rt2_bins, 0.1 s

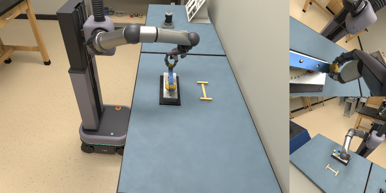R 481 -191 102, 1 -1 -100, -87 49 -1, 18, tips 13 25 104, 20 56 105, 5 55 104, -8 36 47. Base. Camera 412 -1222 770, -6 75 -66, 100 8 0

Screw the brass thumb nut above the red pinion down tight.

0 128 128 128 128 128 85 244 128 128 128 128 128 128 128 128 128 128 128 128 128 128 128
